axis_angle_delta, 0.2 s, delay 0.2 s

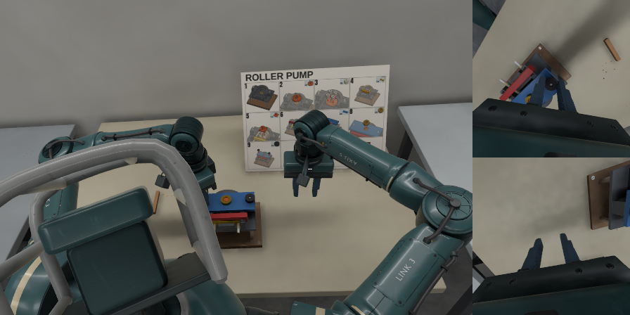R 480 -153 110, 0 0 -100, -21 98 0, 35. L 388 92 126, 0 0 -100, 67 74 0, 24. Base. Camera -113 -195 814, 67 25 -70, 27 -96 -7

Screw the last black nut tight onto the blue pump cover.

right position: 0.0 0.0 0.0; rotation: -0.54 0.84 0.12 0.1
left position: 0.1 0.0 -0.1; rotation: 0.00 0.00 -1.00 17.1; gripper: 3.9
base: 0.0 0.0 0.0
